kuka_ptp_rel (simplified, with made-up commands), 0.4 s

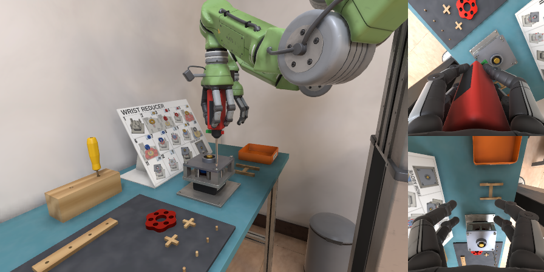R joints 1 -39 68 88 111 159 -70, 377 -202 194, 0 1 -100, -100 1 0, 69, tips 18 -43 147, 18 43 147, -18 43 147, -18 -43 147. L joints -32 -58 90 85 111 159 -77, 306 58 239, -1 0 -100, 77 -63 0, 21, tips 20 19 145, 18 -18 146, -18 -15 145, -18 17 146. Torso joints 823. Base. Camera 47 582 350, 48 -84 -25, -87 -50 -2

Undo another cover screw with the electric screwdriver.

R: GRIP(69.9)
L: PTP_REL {A1 -0.02, A2 1.78, A3 -3.88, A4 1.61, A5 1.37, A6 -1.53, A7 1.40}
L: GRIP(6.4)
